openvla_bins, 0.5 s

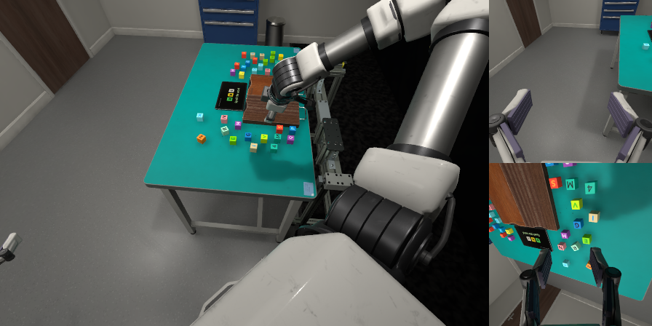R 87 -174 712, -8 11 99, -21 97 -13, 52. L -560 168 466, -23 -58 78, 97 -11 21, 96. Camera 753, 0 -58 -81

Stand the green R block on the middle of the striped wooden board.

97 105 140 165 103 73 138 128 128 128 128 128 128 255
